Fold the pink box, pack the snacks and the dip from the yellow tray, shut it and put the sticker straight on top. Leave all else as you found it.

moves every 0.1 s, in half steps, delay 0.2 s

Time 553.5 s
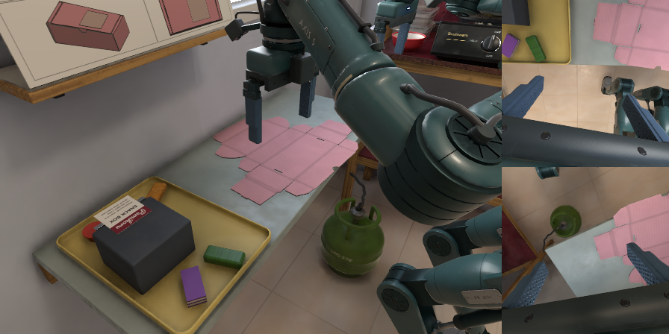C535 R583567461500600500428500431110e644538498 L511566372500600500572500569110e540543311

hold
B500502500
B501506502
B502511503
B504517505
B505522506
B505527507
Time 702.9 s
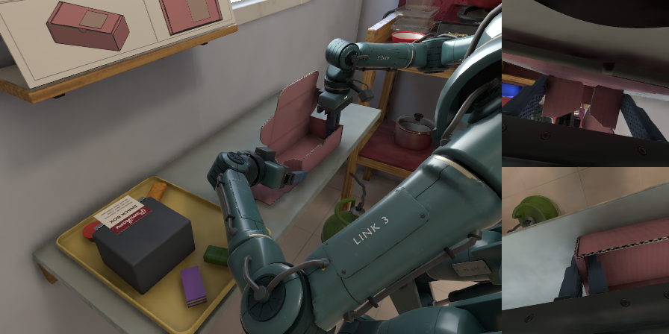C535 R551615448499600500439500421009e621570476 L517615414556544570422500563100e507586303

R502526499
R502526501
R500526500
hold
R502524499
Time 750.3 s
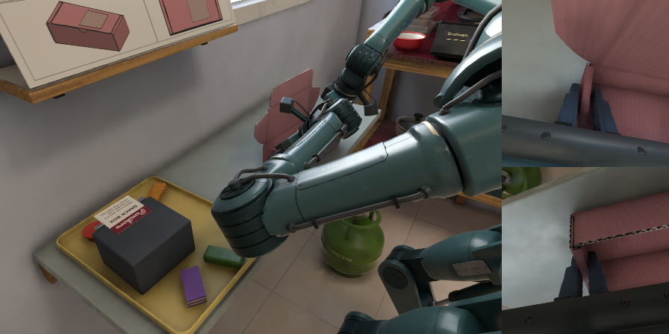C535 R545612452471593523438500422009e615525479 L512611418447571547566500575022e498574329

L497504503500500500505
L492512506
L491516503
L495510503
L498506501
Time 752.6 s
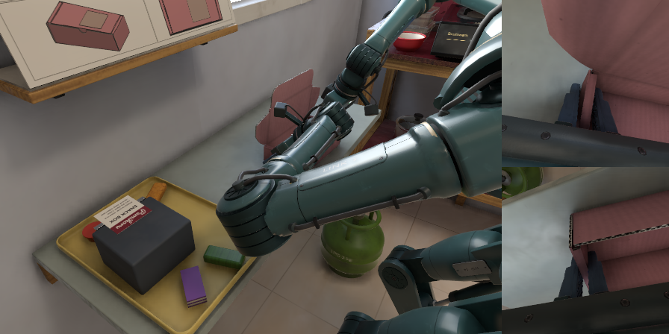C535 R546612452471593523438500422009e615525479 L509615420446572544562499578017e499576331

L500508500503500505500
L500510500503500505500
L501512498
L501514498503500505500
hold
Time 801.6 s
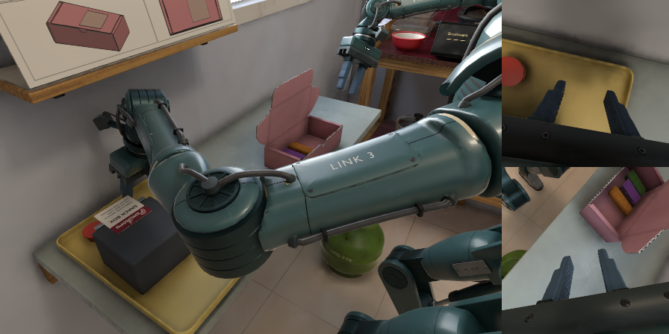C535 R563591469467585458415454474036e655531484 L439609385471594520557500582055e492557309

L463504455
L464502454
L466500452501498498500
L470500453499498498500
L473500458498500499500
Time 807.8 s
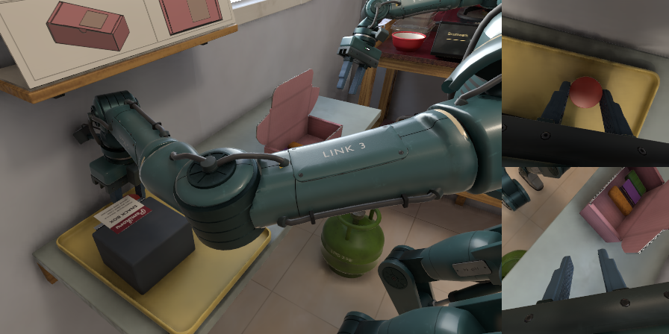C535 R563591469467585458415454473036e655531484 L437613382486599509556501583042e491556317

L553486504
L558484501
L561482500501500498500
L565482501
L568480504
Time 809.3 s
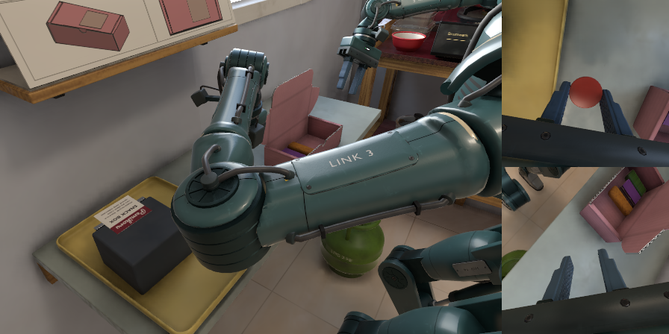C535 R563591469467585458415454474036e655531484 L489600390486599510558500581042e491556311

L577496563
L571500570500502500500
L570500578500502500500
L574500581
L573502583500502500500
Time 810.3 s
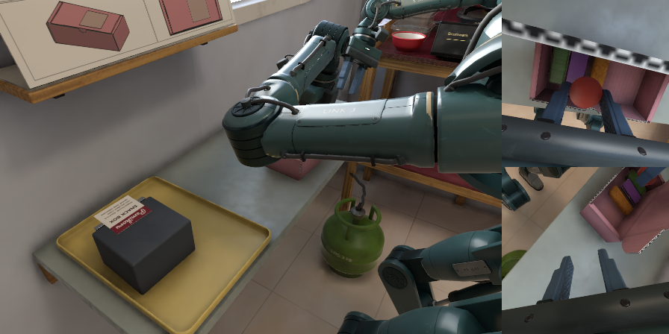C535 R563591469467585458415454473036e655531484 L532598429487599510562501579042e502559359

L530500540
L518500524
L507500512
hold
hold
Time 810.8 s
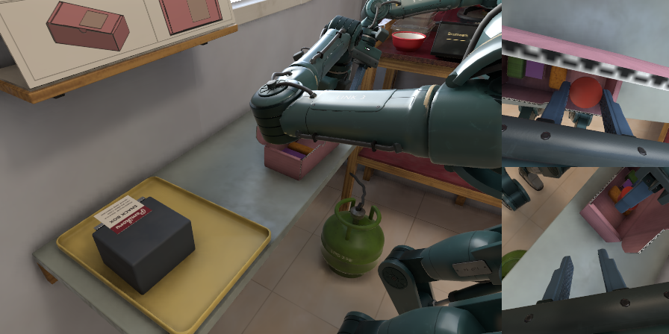C535 R563591469467585458415454473036e655531484 L541599442487599510562500578042e510559372

hold
L500506500
L498512499
L496522499
L496530499
L496534501
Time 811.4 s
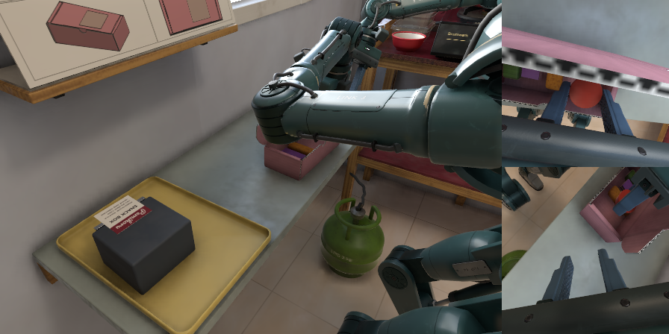C535 R563591469467585458415454473036e655531484 L541600442487599511562499578042e511559372

L495532503
L498530501
L500526500
L500526500
L499526502e502504501
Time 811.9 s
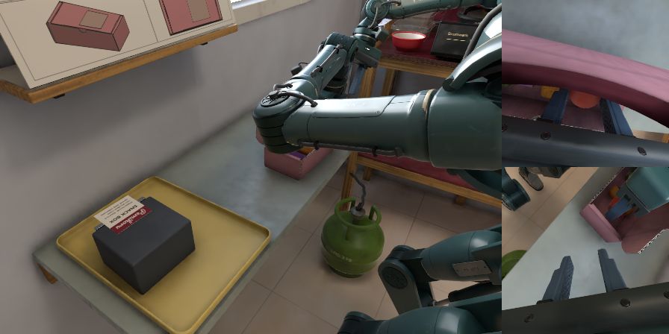C535 R563591469467585458415454474036e655531484 L540608443487599511562499578042e511563371

L499524502
L498518499
L498514499
L500508500
L500504500
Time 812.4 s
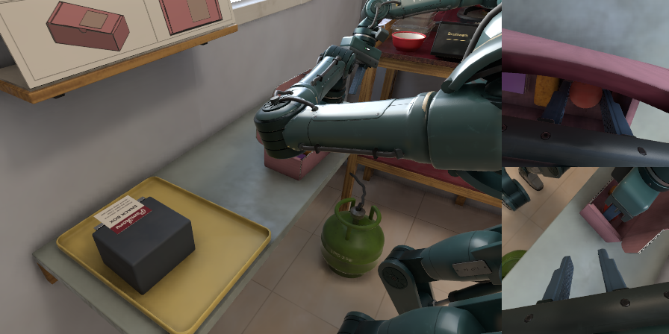C535 R563591469467585458415454474036e655531484 L540615443487599511562500578042e512565370

L500502500499500502506
hold
hold
hold
hold
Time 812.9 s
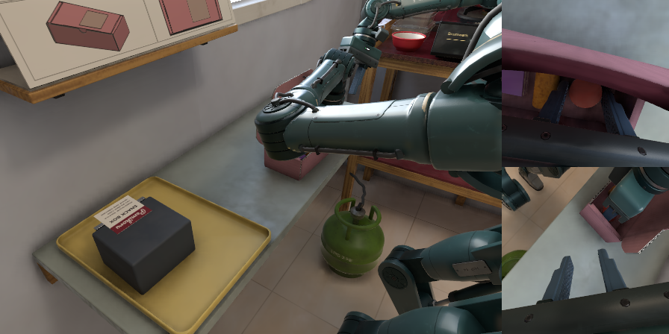C535 R563591469467585458415454473036e655531484 L540616443486599511562500578048e512566370

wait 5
L500496500
L502492501
L502486501
L502480501
L500474500
L500472500
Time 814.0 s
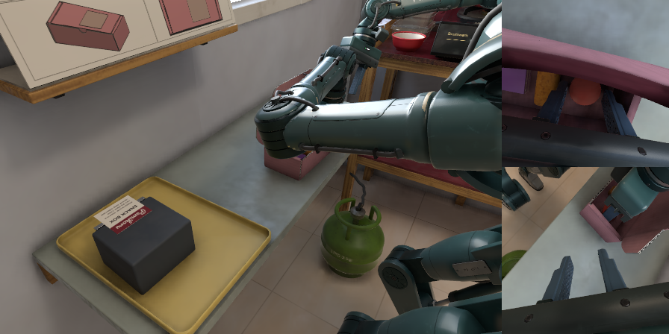C535 R563591469467585458415454473036e655531484 L540614443486598511562500578048e512565370

L501470498
L501468496
L501466496
L502466499
L502468499
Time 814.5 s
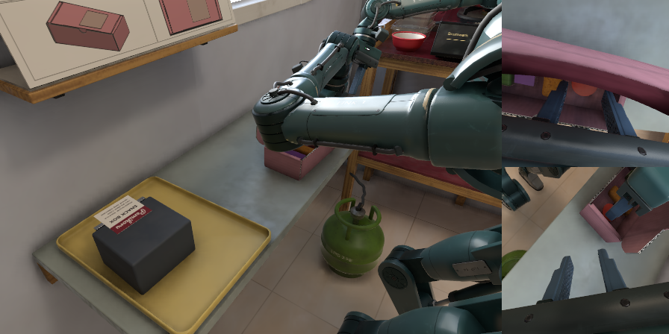C535 R563591469467585458415454473036e655531484 L541606442486598511562500578048e511562371

L502470499
L503474497500502500500
L502478494
R500500500500502500500 L495478488500506500500
R498498499502504499500 L489480482499510498500
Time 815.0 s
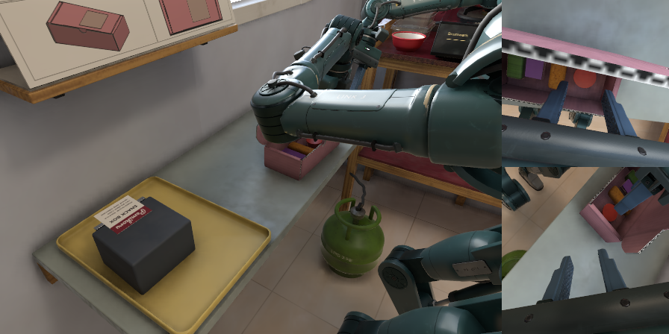C535 R563591469467585458415454473036e655531484 L541598442486598511563500578048e511558372

R494494498503506497500 L484480476499514498500
R492492498501510496500 L482482471500518500496e473486471
R489490497502514494500 L479482466500522500500
R487488496504516493500 L476484463498524499500
R485488495505520491500 L473484465498526499500
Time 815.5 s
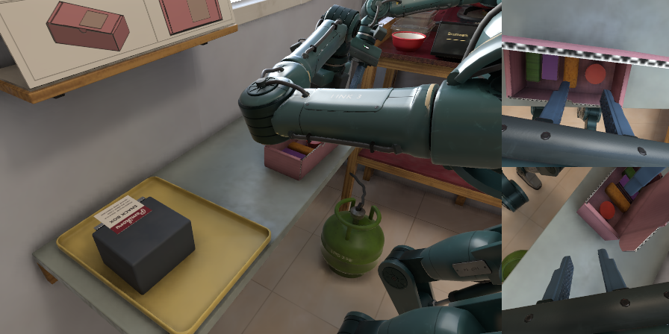C535 R562590469467586461413456477036e654530484 L538593437488599512570500571044e506556367

R482486497505522491494 L471484464498528499496
R480484496505524491500 L473484467498528499500
R481484494505524489500 L474484469498526499500
R481484494505526489500 L475486473498526499500
R483484495505526489500e474468496 L474486475498526499496
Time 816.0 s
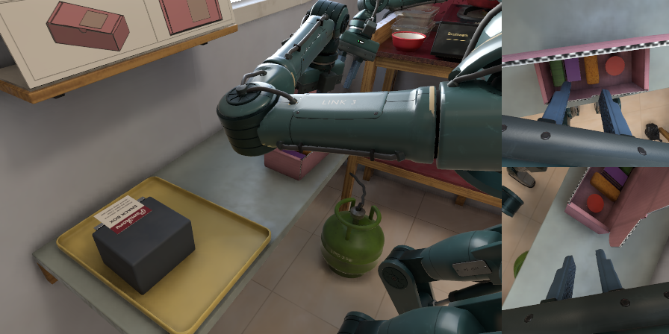C535 R557586468467590472407464494030e650526484 L531588426492599514587500550040e499554357

R481484494505526489500 L473484477498530499500
R481484492505526489500 L473482477498532499500
R483488493505524489500 L472484477496534499500
R483490493505522491500 L469484478494536498494
R485492495505520491500 L470484481496536499500e489480476
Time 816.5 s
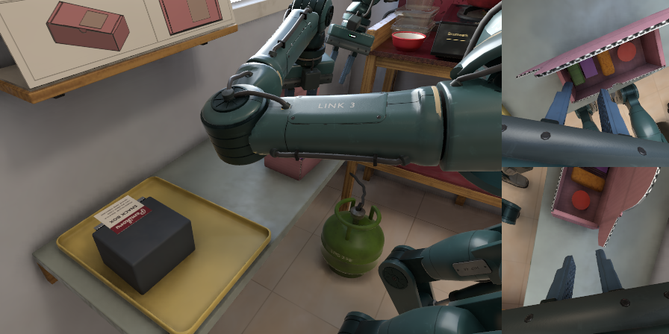C535 R552582466472594484405474515030e643518483 L524584420497599514597500524036e494551348

R487494496505518491500 L472486481496536501500e487468473
R487496496505518491500 L474488484496536501500
R485498495504520493500 L475492486496536499500
R485498495504520493500 L478496491496532499500
R485496495505520491500 L481496494498530501500
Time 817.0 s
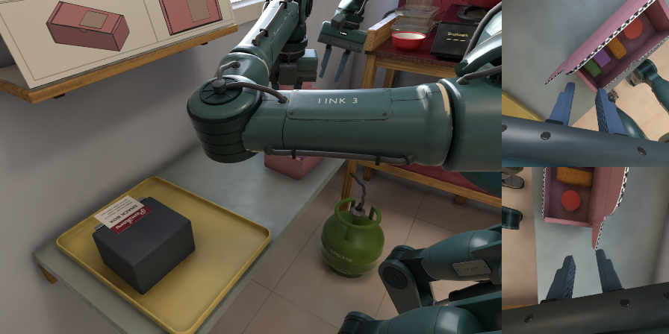C535 R548581465477597493407481532030e635513481 L516580414501600510600500491030e492546341

R485498495505520491500 L484498499499528504500
R485500493505520491500e465480483 L485500502499528504500
R487500496505520491500 L484502505498528506500e500490506
R489498495505518491500 L483502507498530508500
R489498495504518493500 L483500507498528508500
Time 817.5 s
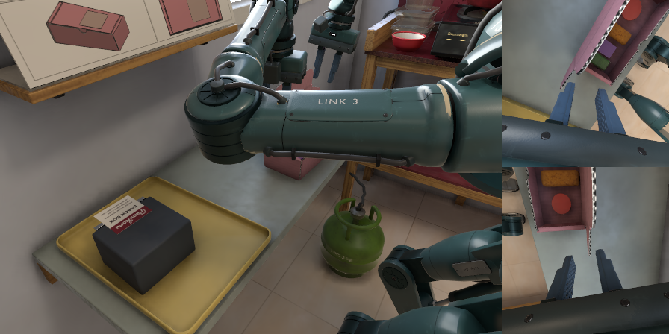C535 R544580464485599500413486548030e626508478 L511580413502600507593501464030e491545340

R489498495504516495500 L483500507498526508500
R490500497504514495500 L483502507497524510500
R492500498502510494500 L487502509498520508500
R495500496501508496500 L491502508498514506500
L494500505501508504500
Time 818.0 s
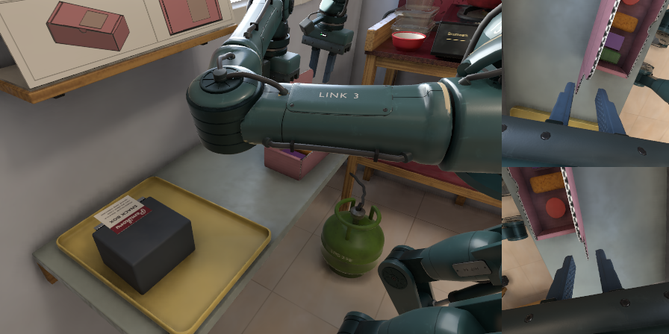C535 R541580463491599506421489560030e618506474 L507580415496600505581506442030e491543342

R500500500500502500500 L497500503501504502500
hold
L500500500
hold
hold
hold
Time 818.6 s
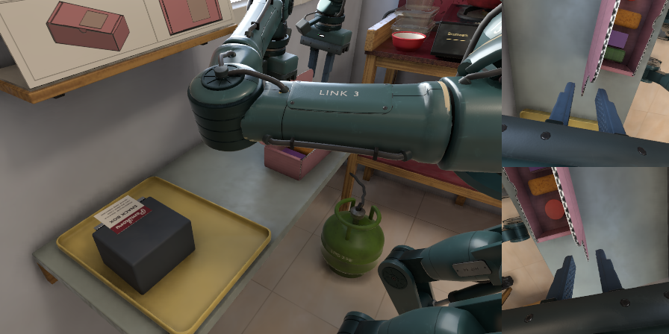C535 R541580463493600506422490562030e617505473 L505580416494600506578508438030e492543343

R498506499 L500506500
R498514501501500498500 L498514499
R498522501 L496524499
R496528501499500498500 L496530501498500499500
R496528501 L497528503
R496526499 L497524503
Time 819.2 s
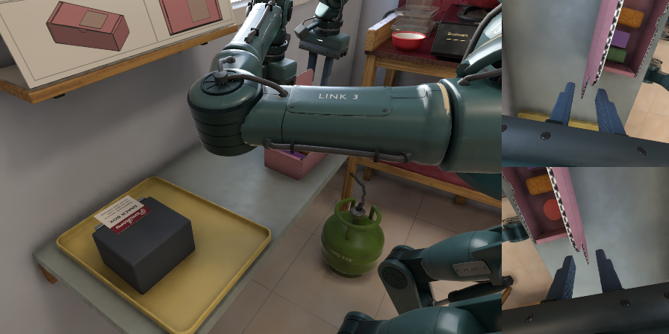C535 R540583463494600506422491562030e615507473 L505584416494600505578508438030e492544342

R498516499 L498516501
R501510498 L498508499
L498502501
hold
L500500500
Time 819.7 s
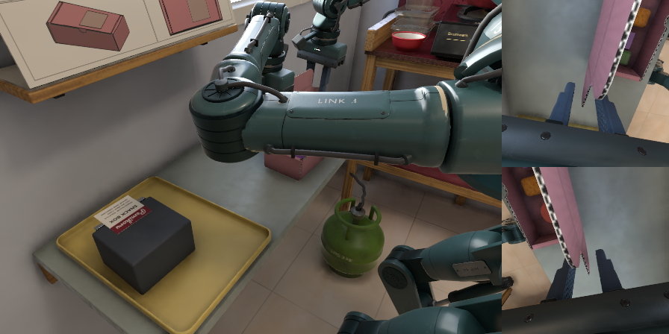C535 R540588462494600506422492562030e613509474 L504588416494600505578508438030e492547342

R500498500500500500481 L500500500500502500481
L500500500
L500500500500500500500
hold
hold
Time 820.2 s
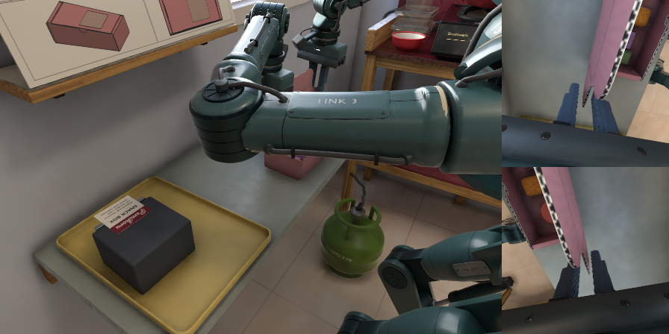C535 R540588462494600506422492562013e613509474 L504588417494600505577508437015e492547342

R499500502500500500489 L500500500500500500489
hold
R500502500
hold
hold
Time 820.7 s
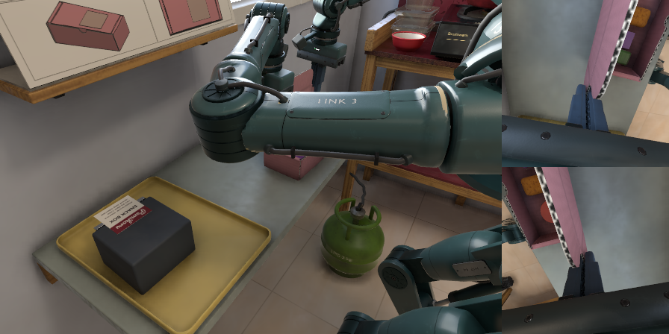C535 R540588463494600506422492562002e613509474 L504588417494600505578508437002e492547342

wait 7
R501502498500504500500 L500500500500494500500
R502502499498512499500e499492498 L502500499500488500500
R503502497498520499500 L502500499500480500500
R503502497499526502500 L505500497502474499500
R503502497499528502500 L505500497502472499500
R504502495498530501500 L507500498501470498500
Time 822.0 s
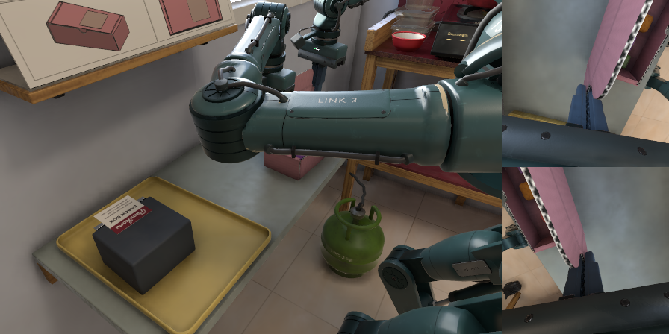C535 R540588462494600505429492570002e613508473 L505588416494600505584508446002e492547342

R504502495498534501500 L507500498501466498500
R504502493498536501500 L509500497502464499500
R504502493498536501500 L509500499502464499500
R504502493498536501500 L507500498502464499500
R502500492498536501500 L506500500502464499500
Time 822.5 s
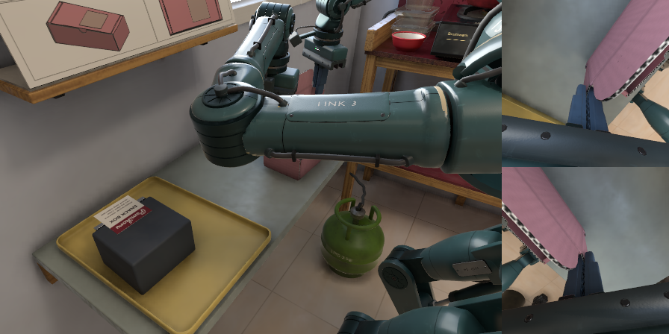C535 R542588461494600505453493588002e614507473 L507588416493600505596508474002e492548342

R502500492498536501500 L506500500501464498500e499496502
R502500492498534501500 L508500500501466498500
R500500492498534501500e499504504 L508500500502466499500
R500500494498536501500 L508500500502464499500
R500500494498536501500 L508500502502464499500
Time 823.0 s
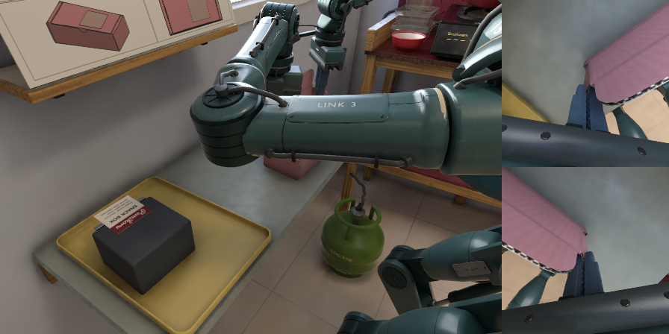C535 R543588459494600505484494599002e614505472 L509588416493600505600506506002e492548342

R500500494498536501500 L506500502502466499500
R498500493499536502500 L506500502502466499500
R498500493499534502500 L505500504502464499500
R499500491498534501500 L507500504502464499500
R499500491498536501500 L507500504502464499500
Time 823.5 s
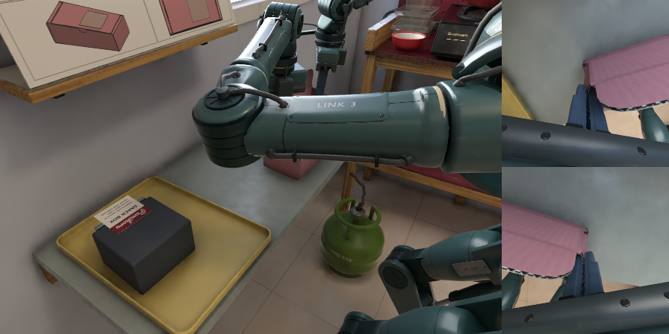C535 R543588457495600505517496598002e613505472 L510589416493600505593504538002e492549343

R499500491498536501500 L508500502502466499500
R498500493498534501500 L507500504502466499500
R497502495498532501500e496504499 L507500504502466499500
R495500494498530501500e499512504 L505500504502468499500e499490504
R495500494498530501500 L505498506502472499500e498478501
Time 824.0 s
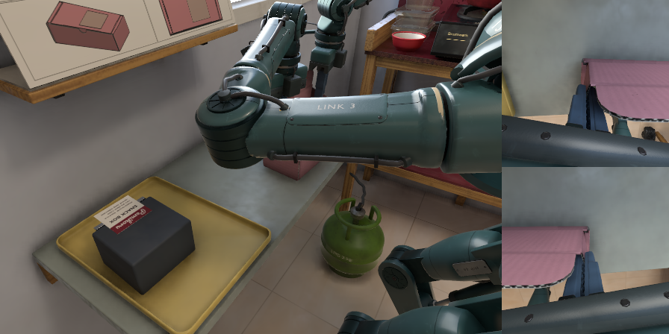C535 R542588455495600505545498589002e611503470 L512589417494600505578502563002e493551345

R497500495498528501500 L503498505501474498500
R497500495499524502500 L503500505502476499500
R497500495500520500500 L503500503502480499500
R497500497500514500500 L501498502500486500500
L501498502500492500500
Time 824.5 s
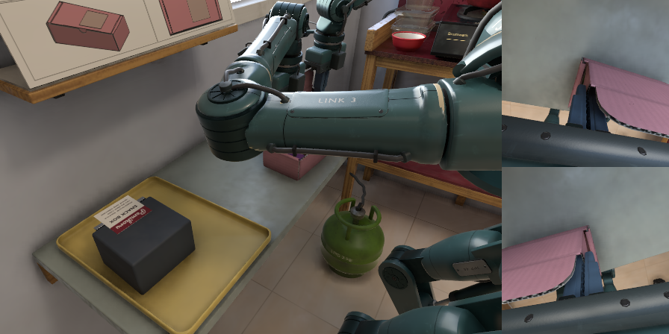C535 R542588454495600505568500573002e610503470 L513589419494600505557500582002e493549346

R500500500500502500500
hold
hold
R501502498501500502500 L502500499501500502500
R503502497505500506500 L503502497505500506500
R505504497508500509500e511500503 L506502495508500509500
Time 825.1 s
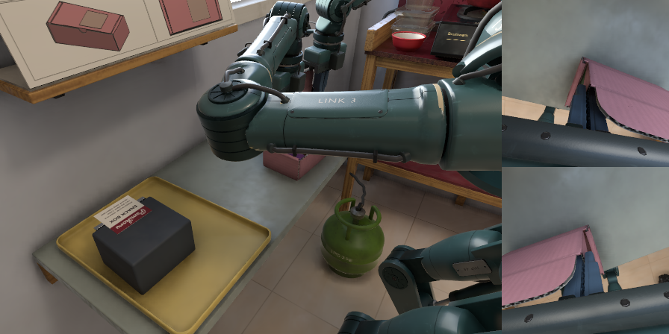C535 R542588454495600505571500570002e610503469 L513588419494600504553500585002e493549346

R506506495509500511500 L506502495509500511500
R506508495509500511500e513502506 L506504494509500513500e495496488
R508508494510500514500e512502508 L506506494510500514500
R508508494514500517500e514506510 L509508492514500515500
R509510492516500517500e514510510 L509508492516500517500
